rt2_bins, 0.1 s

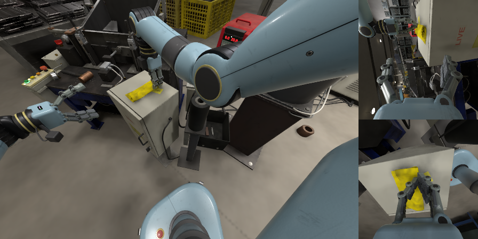R 559 -194 837, -1 0 -100, -99 -12 1, 0. L 564 61 879, 26 -94 -21, 4 22 -97, 104. Camera 132 -40 1194, 48 -32 -82, -55 -84 0

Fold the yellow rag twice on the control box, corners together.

0 130 129 128 128 128 128 255 128 128 128 128 128 128 0
